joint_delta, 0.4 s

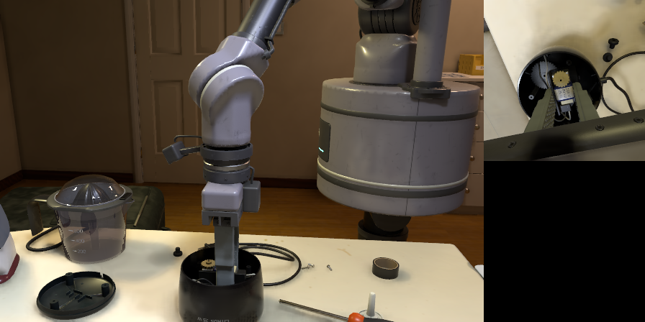R joints -58 70 68 -13 49 -133, 336 483 801, 0 0 -100, -5 -100 0, 29. Torso joints 188. Camera 267 1045 1127, 8 -96 -27, -100 -9 1

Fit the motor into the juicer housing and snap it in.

R500526473498506497471
